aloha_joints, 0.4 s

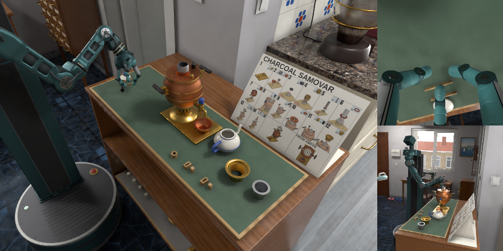R joints -102 25 95 -36 -97 -128, 51 458 64, 0 2 -100, -78 -62 -1, 32, tips 0 -24 152, 21 12 152, -21 12 152. Torso joints 633. Base. Camera 1083 -24 778, -57 47 -67, 64 77 0
[-1.776, 0.434, 1.666, -0.625, -1.693, -2.240, 0.22, 0.000, -0.024, 0.152, 0.021, 0.012, 0.152, -0.021, 0.012, 0.152, 0.633, 0.000, 0.000, 0.000]

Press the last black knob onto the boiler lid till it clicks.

[-1.799, 0.325, 1.865, -0.459, -1.635, -2.549, 0.22, 0.000, -0.025, 0.152, 0.022, 0.013, 0.152, -0.022, 0.012, 0.152, 0.633, 0.000, 0.000, 0.000]
